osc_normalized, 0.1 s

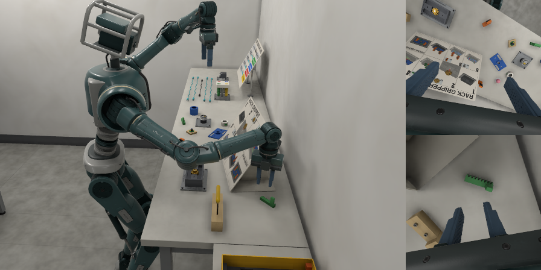R 557 -432 111, -1 0 -100, 86 -51 -1, 34. L 417 4 469, 0 0 -100, 0 100 0, 110. Base. Camera 107 -1448 851, 18 87 -45, 98 -19 2

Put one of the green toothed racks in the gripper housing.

[0.056, -0.017, -0.049, -0.002, 0.001, -0.217, 0.39, 0.000, 0.000, 0.000, 0.000, 0.000, 0.000, -1.00, 0.000, 0.000, 0.000]
